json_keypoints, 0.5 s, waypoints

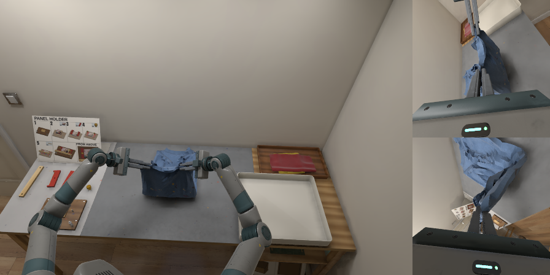R 773 -94 285, 36 71 -61, -87 1 -50, 8. L 772 89 283, 35 -71 -61, -87 1 -50, 6. Base. Camera -84 -234 1349, 71 2 -70, 4 -100 2
{"right": {"points": [730.2, -178.8, 358.3, 785.2, -94.3, 291.9, 761.1, -94.0, 278.0]}, "left": {"points": [729.9, 173.6, 356.4, 760.4, 88.7, 276.2, 783.0, 88.5, 289.3]}, "base": [0.0, 0.0, 0.000]}

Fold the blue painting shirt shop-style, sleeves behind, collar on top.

{"right": {"points": [774.4, -181.3, 373.5, 823.3, -96.0, 303.1, 797.7, -96.1, 291.0]}, "left": {"points": [772.2, 169.1, 373.2, 799.8, 84.0, 292.6, 818.2, 84.2, 301.3]}, "base": [-0.1, -0.1, 0.000]}
